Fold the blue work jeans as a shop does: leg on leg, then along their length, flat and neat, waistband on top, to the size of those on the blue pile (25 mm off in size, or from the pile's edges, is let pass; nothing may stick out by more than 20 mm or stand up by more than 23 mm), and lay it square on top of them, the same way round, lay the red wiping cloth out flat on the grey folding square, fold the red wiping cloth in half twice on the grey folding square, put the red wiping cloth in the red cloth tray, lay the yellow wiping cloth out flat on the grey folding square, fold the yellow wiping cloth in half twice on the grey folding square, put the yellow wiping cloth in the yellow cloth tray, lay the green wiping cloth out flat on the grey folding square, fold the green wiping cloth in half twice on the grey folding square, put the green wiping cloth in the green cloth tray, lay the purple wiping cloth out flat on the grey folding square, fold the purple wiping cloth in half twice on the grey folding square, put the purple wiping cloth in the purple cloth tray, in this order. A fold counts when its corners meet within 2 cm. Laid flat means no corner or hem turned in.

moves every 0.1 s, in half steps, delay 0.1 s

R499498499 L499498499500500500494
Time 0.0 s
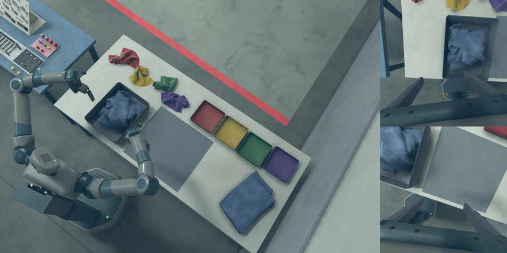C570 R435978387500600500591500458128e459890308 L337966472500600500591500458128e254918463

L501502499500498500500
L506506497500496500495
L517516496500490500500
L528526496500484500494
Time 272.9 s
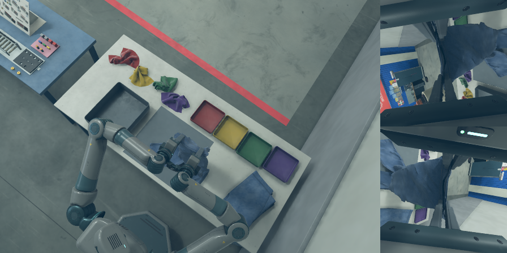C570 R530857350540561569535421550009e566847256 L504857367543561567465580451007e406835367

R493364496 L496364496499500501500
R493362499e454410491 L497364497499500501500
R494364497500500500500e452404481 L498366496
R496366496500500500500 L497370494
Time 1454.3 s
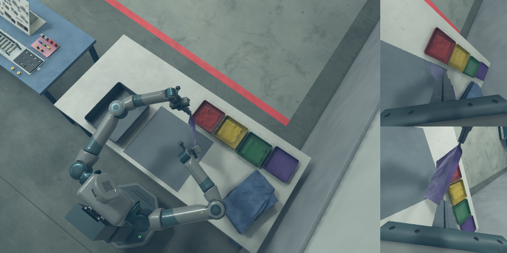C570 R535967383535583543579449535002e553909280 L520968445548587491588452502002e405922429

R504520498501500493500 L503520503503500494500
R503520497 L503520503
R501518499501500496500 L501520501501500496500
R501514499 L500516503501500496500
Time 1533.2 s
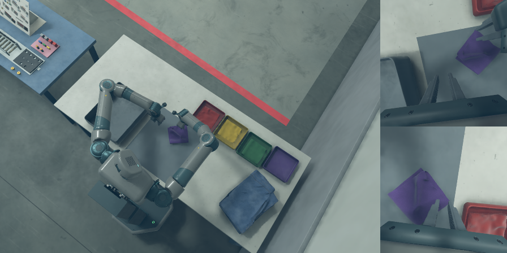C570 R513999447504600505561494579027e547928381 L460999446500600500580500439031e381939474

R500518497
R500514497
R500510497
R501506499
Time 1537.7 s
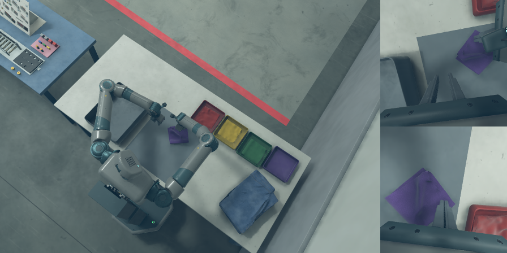C570 R511999444507599508560490579002e547930381 L460999446500600500580500439031e381939474

R504488498490500508500
R506486500486500512500
R506488503482500514500
R506492503481500515500
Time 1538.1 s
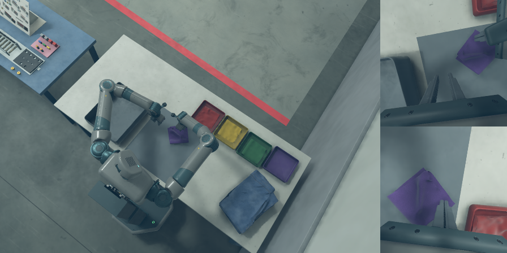C570 R511999444503600504561495579002e547931380 L460999446500600500580500439031e381939474

R504496504480500517500
R506496505478500518500
R506496505478500518500
R506496508480500517500
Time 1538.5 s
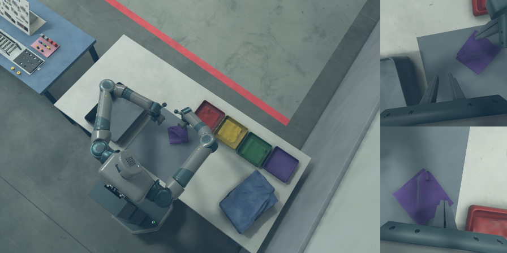C570 R512999445495600493560509579002e547937381 L460999446500600500580500439031e381939474

R506498505482500514500
R504496504486500509500
R501498501492500506500
hold
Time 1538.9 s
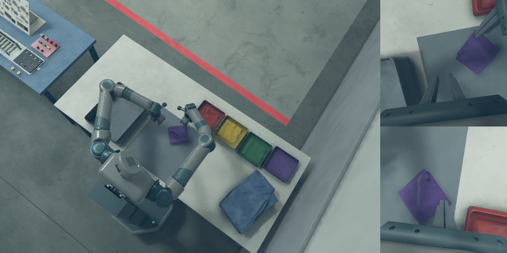C570 R513999447487598483559522577002e544943383 L460999446500600500580500439031e381939474

hold
hold
hold
R500498497497500503500 L508502497503500497492
R500496497493500505500 L518506498505500494485
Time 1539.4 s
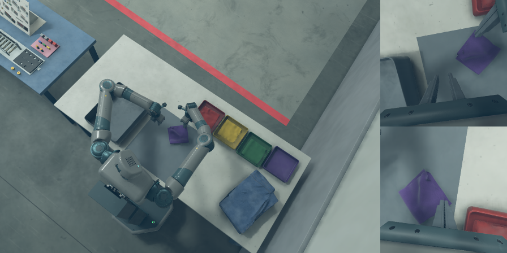C570 R513999447485597481559524577002e543944384 L460999446500600500580500439031e381939474

R501498496486500509500 L534514496509500490500
R501498496482500514500 L551522495511500485493
R501500496477500517500 L563530493512500484500
R500498497477500519500 L572534492513500482493
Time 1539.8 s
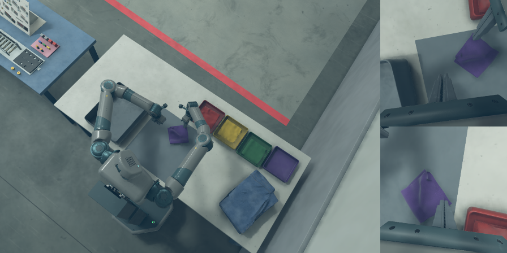C570 R513999447482595475558531576001e540947385 L464999446504600503580499440007e383941474

R500498497480500517500 L571536494512500484500
R498498496484500512500 L568534494509500487500
L563534493
L561532493504500496500
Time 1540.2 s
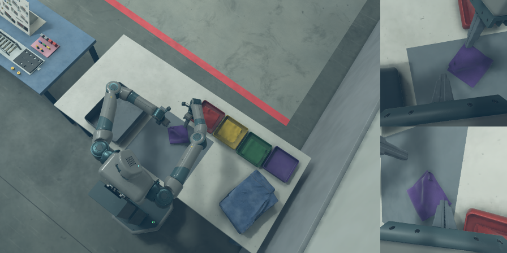C570 R513999447473590465554544571001e531954390 L475999445512599509579496439000e390946473

L559536492
L558538490
L552538491e553524489
L543536491
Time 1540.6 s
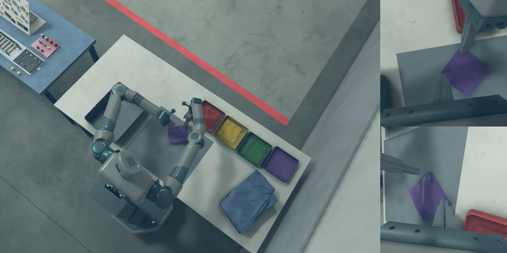C570 R513999447472588463554547570001e529956391 L484999444514599510579495439000e399950472

L529532494
L520528496
L510526498
L504524498
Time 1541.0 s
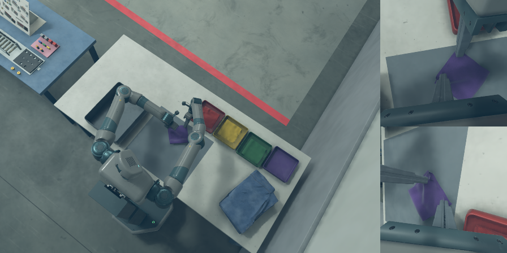C570 R513999447472588463554547570001e529956391 L490999443514598511579495439000e405954470

L500520497
L500516497
L497510497
L496506499
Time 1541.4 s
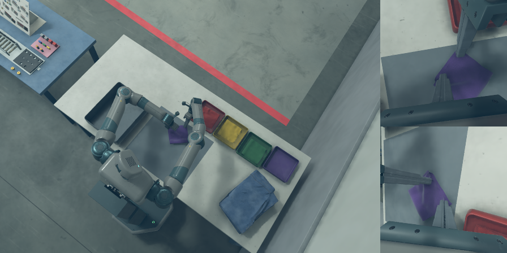C570 R513999447472588463554547570001e529956391 L490999443514598511579495439000e406956470

L492502500
L487502502
L485500502
L485502502
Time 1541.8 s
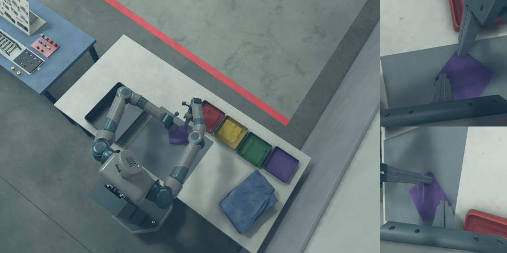C570 R513999447472588463554547570001e529956391 L489999444514598511579495439000e404957470

L483500501
L482500499
L480500501
L480500501
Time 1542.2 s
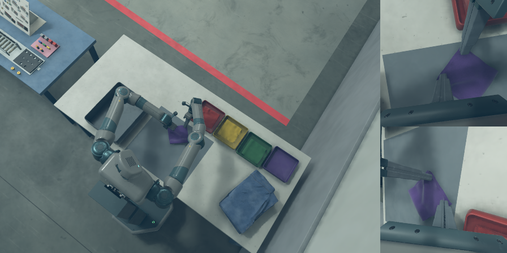C570 R513999447472588463554547570001e529956391 L487999444514598511579495439000e402957471

L482500499
L482500499
L480500498
L480498498
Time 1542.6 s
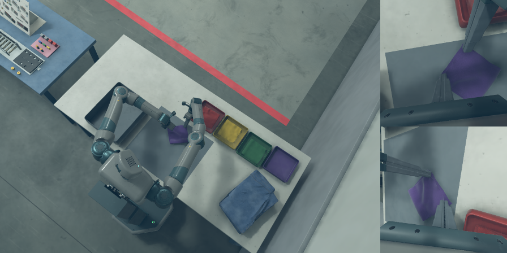C570 R513999447472588463554547570001e529956391 L484999445514598511579495439000e399957471

L483498498
L487498499
hold
hold
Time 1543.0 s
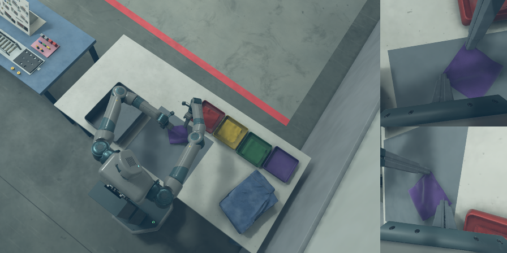C570 R513999447472588463554547570001e529956391 L481999445514598511579495439000e396957471

hold
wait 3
R498496493
hold
hold
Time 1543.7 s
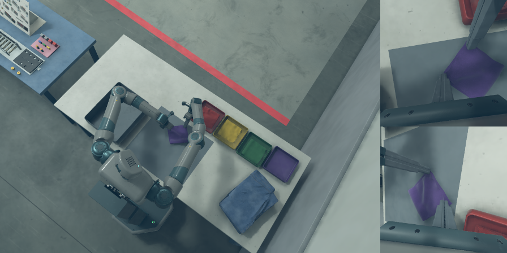C570 R513999447472588463554547570001e529956391 L481999445514598511579495439000e396957471

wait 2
L500496497
hold
L500492497
L500492497
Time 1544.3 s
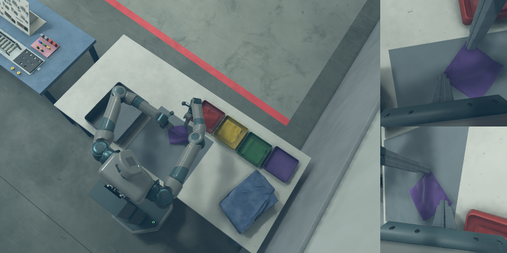C570 R513999447472588463554547570001e530956390 L481999445514598511579495439000e396957471

R500498497503500500500 L500488497e501490501
L499488499
R500498497504500498500 L499484499
L497482497
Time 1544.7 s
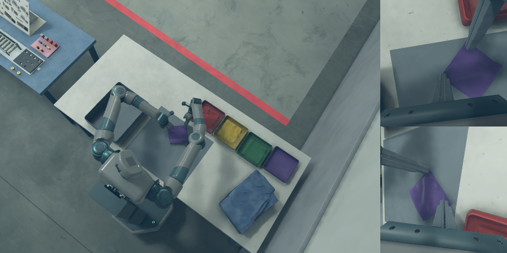C570 R513999447472589464554546571001e530955390 L481999445514598511579495439000e396956472

R501500496503500497500 L497480497
R503500497503500497514 L496478499500500500514
R501500499506500497506 L487470499497500503508
R501500499507500495494e506488500 L472460501495500506497
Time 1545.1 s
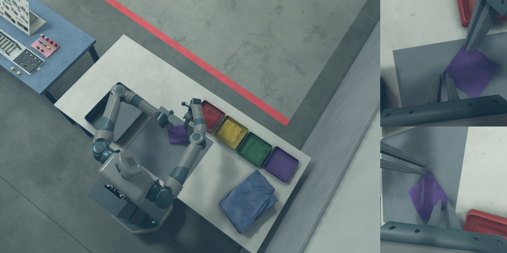C570 R513999447473590465555544571015e531954390 L480999445514598511579495439014e395954472

R503500500508500494500 L448446501491500513500
R503500500510500492500 L428434502488500516511
R503500500511500491500 L414424503487500520500
R503500500514500491505 L409422501485500519506
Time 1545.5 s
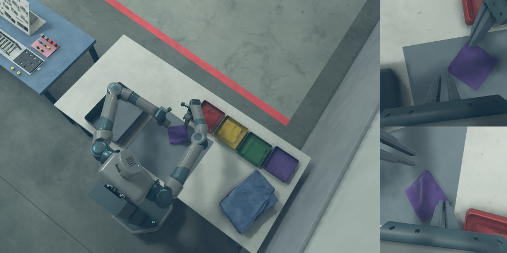C570 R514999448476592469556539573008e534952389 L472999446508599506580497440017e391949473

R504500501515500489500 L415424495489500515500
R504500501515500489500 L423432489493500510507e445456501
R504498504516500488500 L428440481
R503498503516500488503 L434446475499502504507
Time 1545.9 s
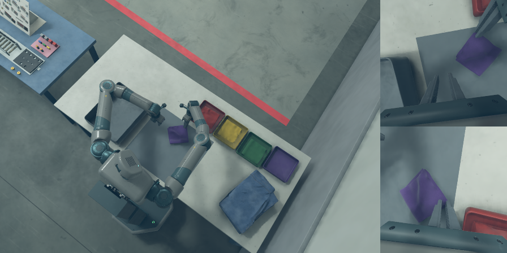C570 R514999448482595476558530576013e538948386 L459999446501600501580500440030e381941474

R504498504519500488500 L438454470
R504498504519500488500 L446460470499500501503
R504500504519500488500 L461470475
R504500504518500486500 L477480484
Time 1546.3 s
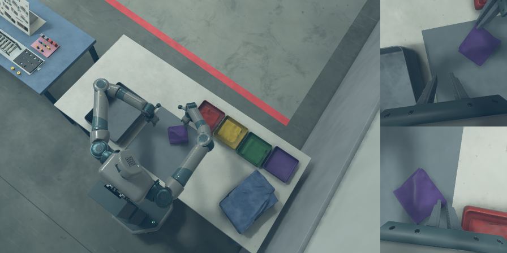C570 R515999449489598485560519578016e542943384 L450999442500600500580500439040e372937473

R507498504521500486500
R504496504521500486504
R503496503518500489500
R503494503514500491500
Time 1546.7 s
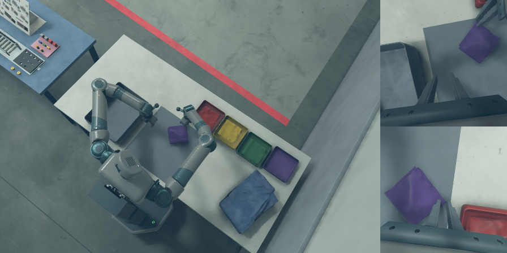C570 R516999450496600495561506579020e545939382 L448999441500600500580500440040e370936473

R504488504508500494500e494476503
R506480505504500496506
R507468507
R507462504500500500507
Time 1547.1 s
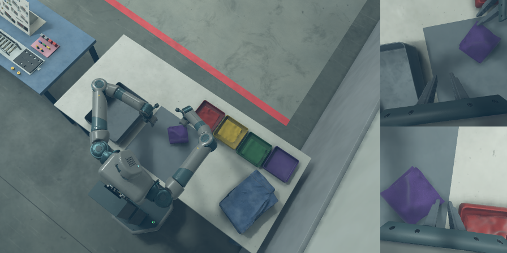C570 R516999451500600500561500579026e545935382 L448999440500600500580500440040e370936473

R506454500
R503448494499500501507
R499446486497500503500
R499446480497500503506
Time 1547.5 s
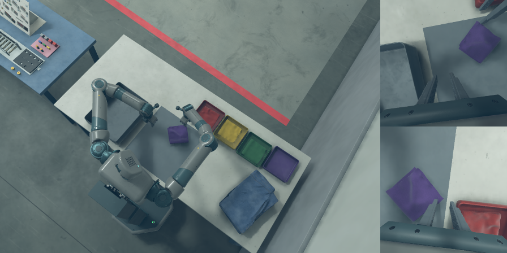C570 R517999452500600500561500579040e546931381 L448999440500600500580500440040e370936473

R499452483497500503500
R499462486497500503500
R501476490
hold
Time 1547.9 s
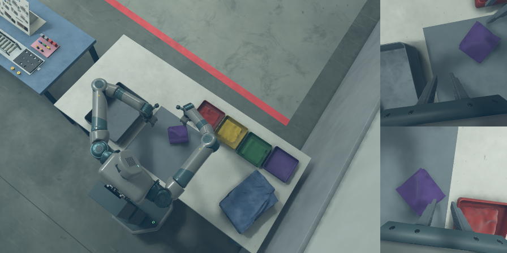C570 R517999450498600498561502579046e548927379 L448999440500600500580500440040e370936473

hold
R500496497
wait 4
R501500499
hold
hold
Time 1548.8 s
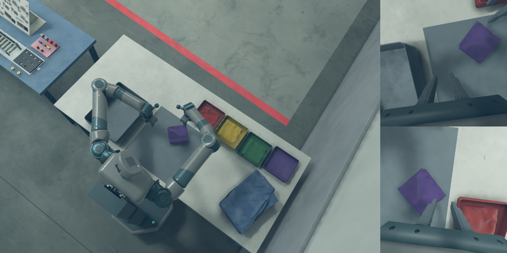C570 R517999449498600498561503579046e548926379 L448999441500600500580500440040e370936473

hold
hold
R497504497501500499494e492502506
R496514496503500497488 Le503496500
R493528493507500495500
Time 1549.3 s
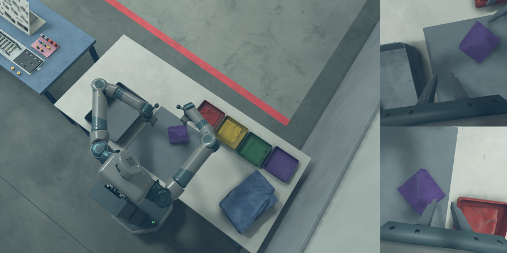C570 R517999450498600498561503579041e548926379 L448999440500600500580500440040e370936473

R490538491508500494493
R488548489508500494500
R490552491508500494497
R490550493507500495500
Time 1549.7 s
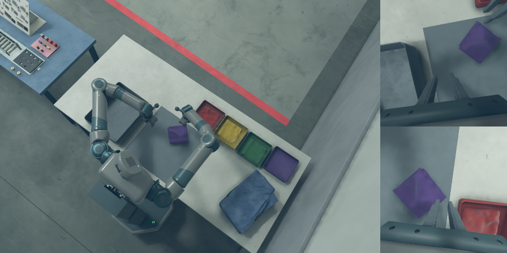C570 R516999449501600501561499579027e548927379 L448999440500600500580500440040e370935473

R493542493e492520509
R495536493
R498530493
R498522496
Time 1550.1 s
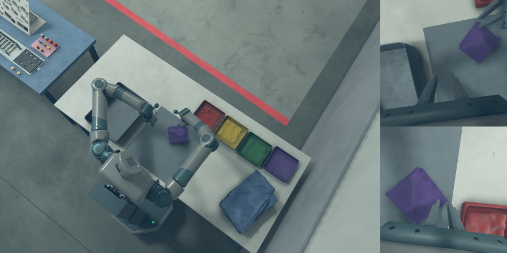C570 R514999448503600504561495579024e547930380 L448999441500600500580500440040e370935473

R500516497501500499503
R501508499
R504504501501500499497
R504500504
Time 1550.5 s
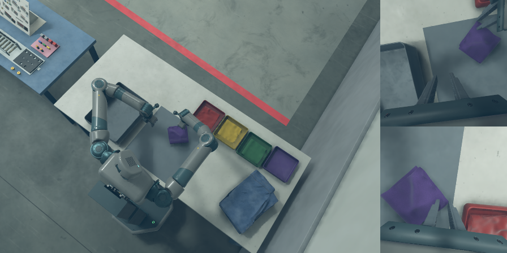C570 R514999448503600504561495579027e546932381 L448999440500600500580500440040e370935473

R507500507
R507500507
R507500507
R506500505
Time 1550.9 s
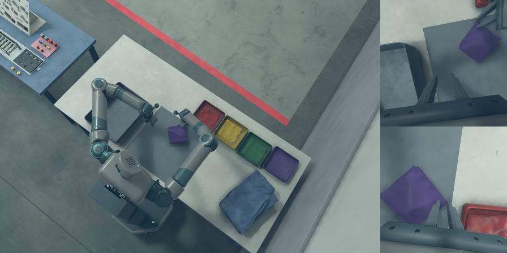C570 R515999449504600504561494579022e546933381 L448999440500600500580500440040e370935473

R506500505
R507498504
R507498504
R506498503
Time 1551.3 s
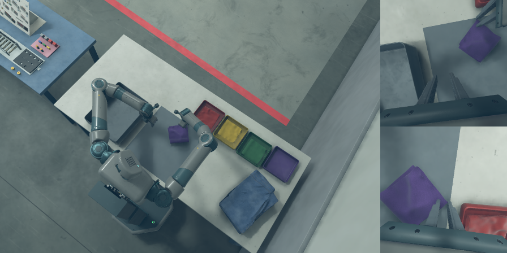C570 R516999450504600504561494579022e546934382 L448999440500600500580500440040e370935473

R504500504
R504500504
R504500504
hold
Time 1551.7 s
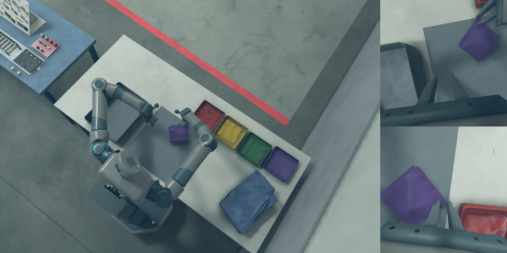C570 R517999451504600504561494579022e546934382 L448999440500600500580500440040e370935473

R503500503
hold
R500500500500500500504
R500498497
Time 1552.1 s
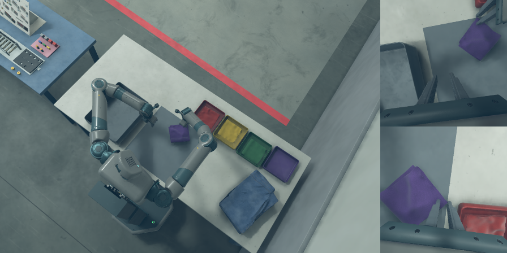C570 R517999452504600504561494579022e545935382 L448999440500600500580500440040e370935473

R500494497
R500488497
R500482500501500501503
R501474499
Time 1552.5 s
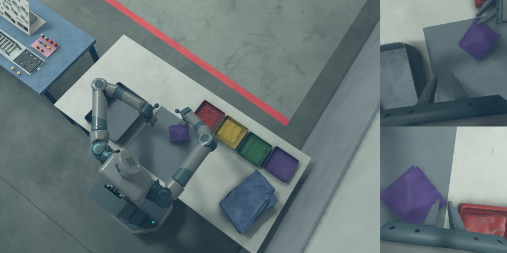C570 R517999452504600504561495579026e545934382 L448999441500600500580500440040e370935473

R501468499499500501506
R503458494497500503500e501480499
R501450490493500505507
R499442486492500506500
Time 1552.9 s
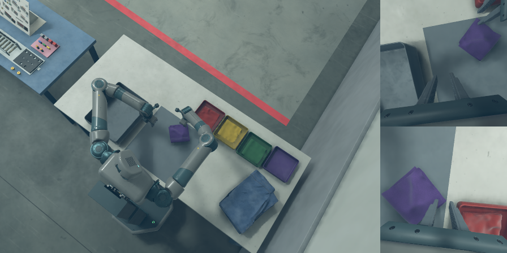C570 R517999452503600504561495579035e546932381 L448999440500600500580500440040e370935473

R498440485492500506506
R497448486492500506500
R498460487493500505500
hold
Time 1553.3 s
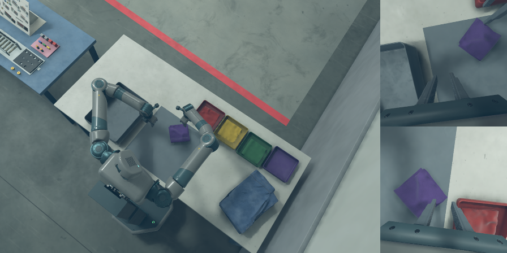C570 R517999450500600500561500579048e547927380 L448999440500600500580500440040e370935473

R501486496
R500494497499500501500
hold
hold
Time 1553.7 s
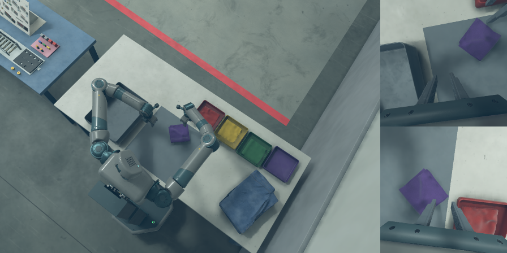C570 R517999450498600498561503579048e548926379 L448999441500600500580500440040e370935473

hold
R500506500500500500492
R499514501499500501484
R499528504
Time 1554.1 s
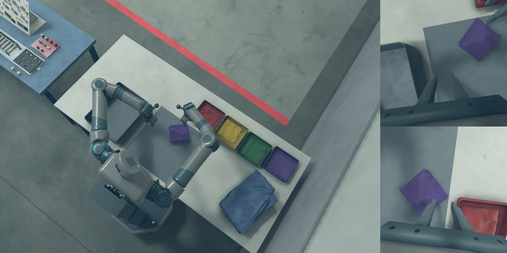C570 R517999450498600497561503579040e548927379 L448999440500600500580500440040e370935473

R499538507497500503492e482536516
R498546509
R498548511497500503500
R499542513497500503500
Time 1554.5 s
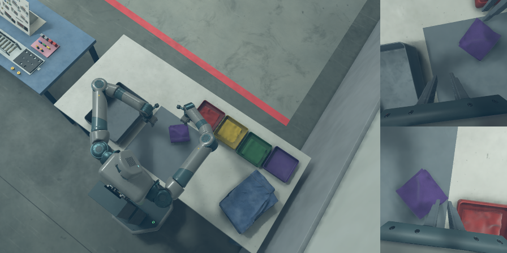C570 R517999451497600496561505579024e546931381 L448999441500600500580500440040e370935473

R502536513
R502530510499500501500
R503524508499500501503
R503522506
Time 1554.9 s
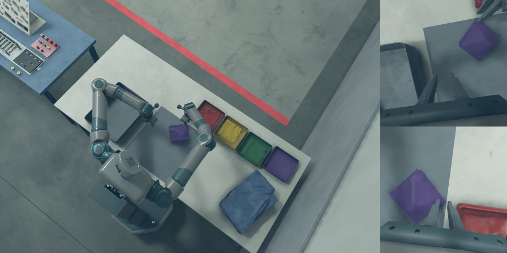C570 R517999454495600494561507579024e543937383 L448999441500600500580500440040e370935473

R503518503499500501495
R500516500
R501514499
R500510497
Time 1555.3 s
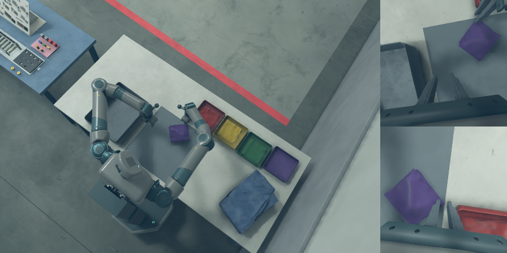C570 R517999455495600493561509579022e542941384 L448999441500600500580500440040e370935473

R500508497
hold
hold
hold
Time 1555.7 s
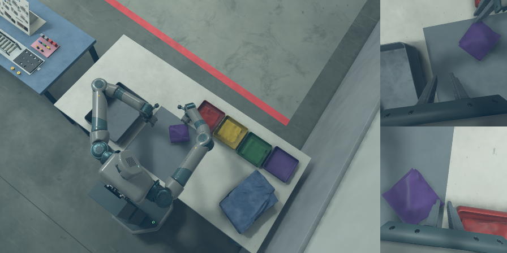C570 R517999455495600493561509579022e542942385 L448999440500600500580500440040e370935473

R500502497500500500503
R498504496500500500503
R500504497500500500494
hold
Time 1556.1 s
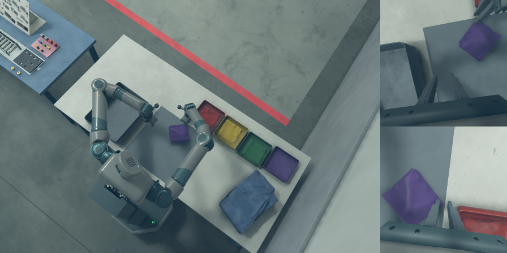C570 R517999455495600493561508579019e542942385 L448999440500600500580500440040e370935473

R500506494
hold
R498506493500500500496
hold
R497506492499500501497
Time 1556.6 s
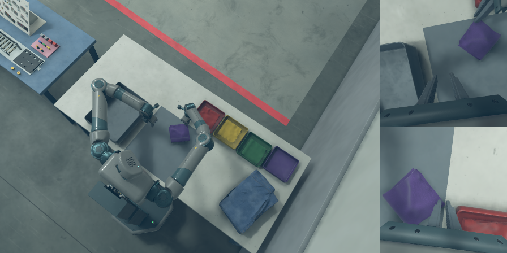C570 R517999454495600493561509579015e542942385 L448999440500600500580500440040e370935473

hold
R498506493499498501497
R498506493
R498506493500500500503
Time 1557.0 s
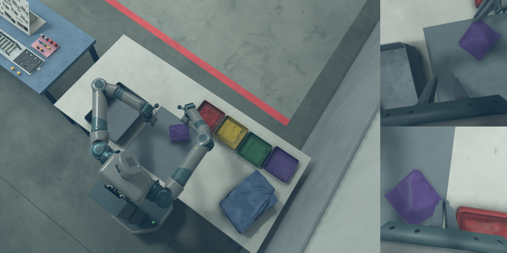C570 R517999454494600493561509579008e542942384 L448999440500600500580500440040e370935473

hold
R500506494500500500500
hold
hold
